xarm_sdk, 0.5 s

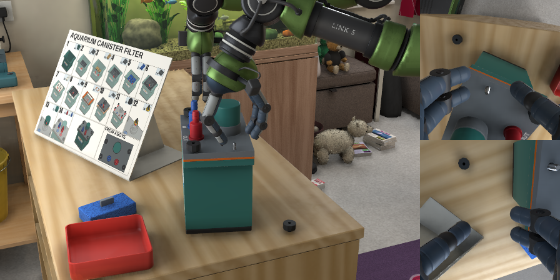R 692 -168 217, 3 10 -99, -10 99 10, 40, tips 0 -28 145, 12 29 147, -12 28 146. L 620 100 233, -9 -8 -99, 93 36 -11, 40, tips 0 29 145, 12 -28 147, -12 -28 147. Base. Camera 666 1128 672, 0 -92 -40, -100 0 -2
right.set_servo_cartesian([692.2, -168.2, 217.3, 174.2, 2.4, -174.5])
right.set_gripper_position(267)
right.move_thumb(0.0, -28.4, 145.0)
right.move_index(11.5, 28.5, 146.7)
right.move_middle(-11.5, 28.0, 146.3)
left.set_servo_cartesian([620.2, 99.9, 233.1, -173.4, 2.2, 111.4])
left.set_gripper_position(270)
left.move_thumb(0.0, 29.3, 145.3)
left.move_index(11.5, -27.9, 146.7)
left.move_middle(-11.5, -27.7, 147.0)
base.move(0.0, 0.0, 0.0)

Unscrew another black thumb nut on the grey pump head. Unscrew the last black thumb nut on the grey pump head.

right.set_servo_cartesian([707.5, -101.9, 241.8, 172.9, 2.6, -198.3])
right.set_gripper_position(270)
right.move_thumb(0.0, -29.4, 145.1)
right.move_index(11.5, 29.1, 146.6)
right.move_middle(-11.5, 28.5, 146.4)
left.set_servo_cartesian([701.2, 82.1, 240.4, -172.7, 3.4, 90.9])
left.move_thumb(0.0, 29.8, 146.1)
left.move_index(11.5, -28.2, 146.2)
left.move_middle(-11.5, -28.3, 146.5)
